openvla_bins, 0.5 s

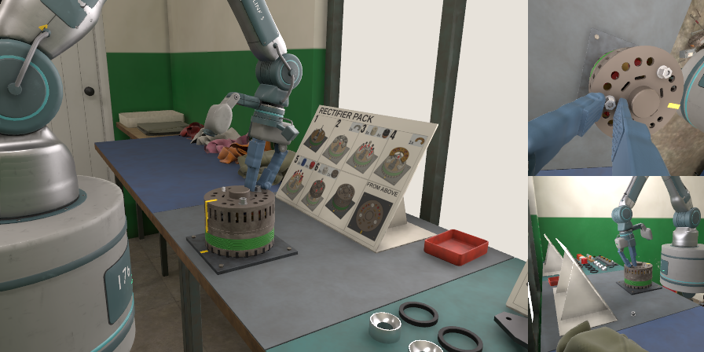R -25 20 913, -23 96 14, -85 -12 -51, 17. Camera 399, 0 -96 -27

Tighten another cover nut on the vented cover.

129 128 130 130 128 128 27
